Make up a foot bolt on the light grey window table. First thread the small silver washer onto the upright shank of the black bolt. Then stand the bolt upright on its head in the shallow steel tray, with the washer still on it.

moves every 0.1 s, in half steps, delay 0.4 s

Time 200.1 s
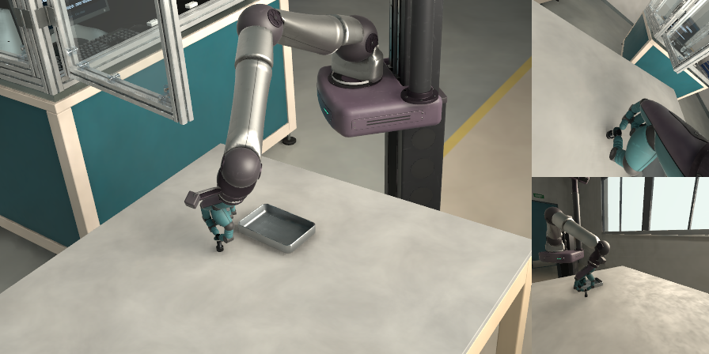C532 R458734561503600496442505581006t519531607i518560608m506545563r490543556l478542551e487640620

R501510501
hold
R503502500
hold
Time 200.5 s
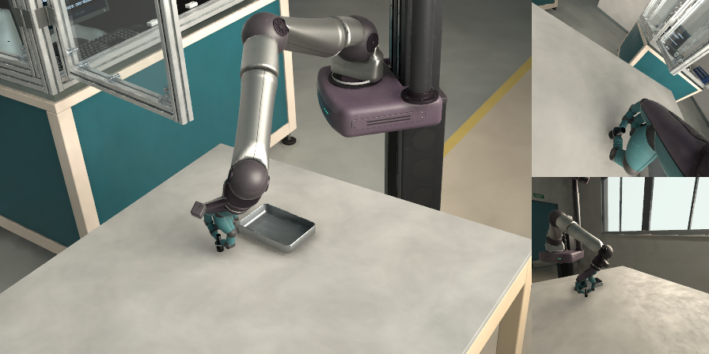C532 R457737562500600500442500581006t519531607i518560608m506545563r490543556l478542551e488642617

hold
hold
Rt500508496i501492496
Rt500503499i500497499
Rt500499500i500501500
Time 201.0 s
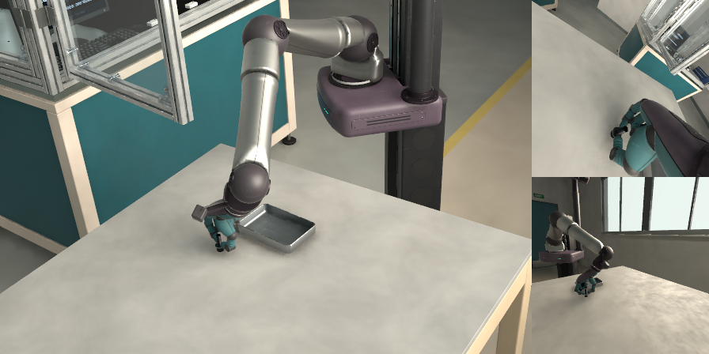C532 R458738561499600500442500581006t519531607i518560608m506545563r490543556l478542551e488643617

Rt500496501i499503500
hold
Rt500499500i500504500m500499503r500498502l500499502
Rm500499507r500499504l501497503
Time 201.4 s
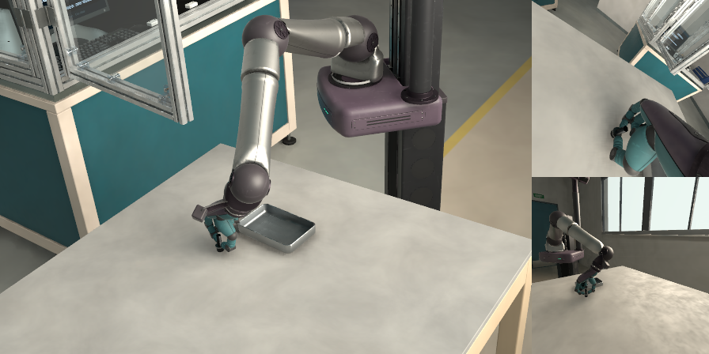C532 R458738561499600500442500581006t519531607i518560608m506545563r490543556l478542551e488643617

R501492501501500501500t499502499m500498507r500498507l501498505
R500486500506500503500t499501499m500500506l501499503
R497480500507500504500m500500505r500499503l500500502
R497480500507500504500r500500502l500500502
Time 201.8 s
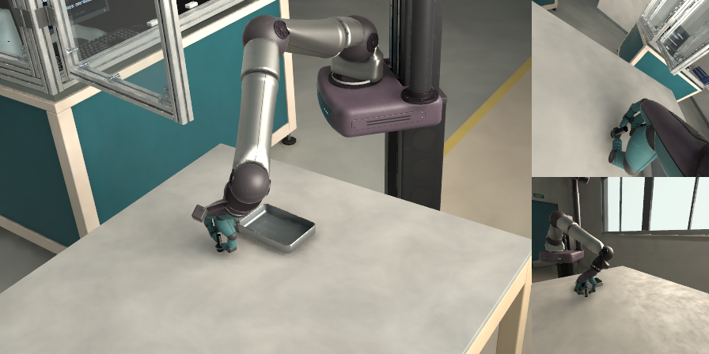C532 R458738561499600500442500581010t519529608i518564608m506544566r490542558l478540553e488643617

R497484503r500500502
R499490501503500503500r500500502
Rr500500502l501500502
R501498501m500500501
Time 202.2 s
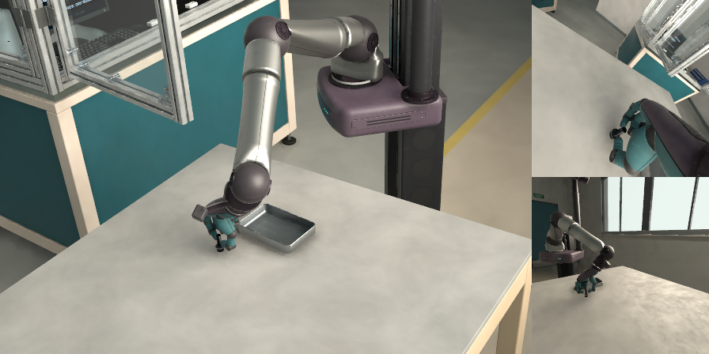C532 R457735561498600503442496581009t518530607i518565608m506543573r490541563l478539557e489643616

Rr500499501
hold
hold
Rt500505500i500495500
